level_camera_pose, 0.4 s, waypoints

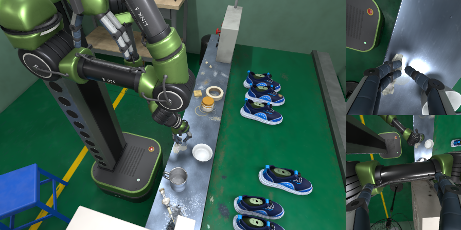R -186 281 467, 0 100 0, 96 0 -29, 126, tips 0 -75 146, 12 74 147, -12 74 147. L 41 912 589, 12 99 -1, 99 -12 -3, 5, tips 0 11 145, 12 -12 147, -12 -11 147. Camera 1680, -1 77 64, 100 1 0
R454570367500600500596500471126t500500500i500500500m500500500 L510728397512599499599488497005t500500500i500500500m500500500

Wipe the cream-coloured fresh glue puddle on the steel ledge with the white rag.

L508729400512599500599488497011i500495502m500495502
